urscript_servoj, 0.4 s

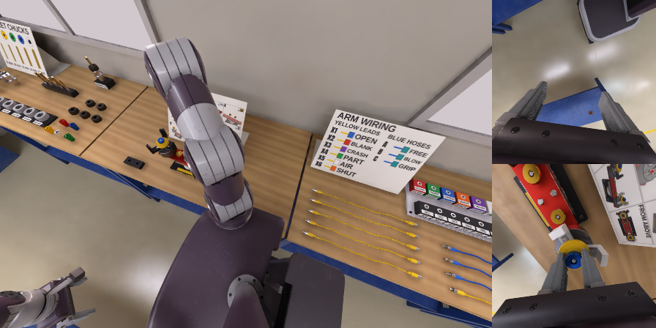R joints 41 10 38 111 0 21 158, 285 -386 163, 0 0 -100, -33 -94 0, 27. L joints 1 15 41 99 0 24 56, 398 195 146, 0 0 -100, -84 54 0, 89. Torso joints 815. Base. Head -69 61. Camera -35 -62 824, 17 -46 -87, -93 -36 0
servoj([0.7199, 0.1722, 0.6580, 1.9374, -0.0041, 0.3750, 2.7637]) # right
rq_move(183) # right
servoj([0.0202, 0.2677, 0.7103, 1.7352, 0.0000, 0.4268, 0.9838]) # left
rq_move(13) # left
set_torso([0.815])
set_base([0.000, 0.000, 0.0000])
set_head([-1.2071, 1.0581])

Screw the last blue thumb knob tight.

servoj([0.7172, 0.1753, 0.6586, 1.9351, -0.0046, 0.3747, 2.8455]) # right
rq_move(255) # right
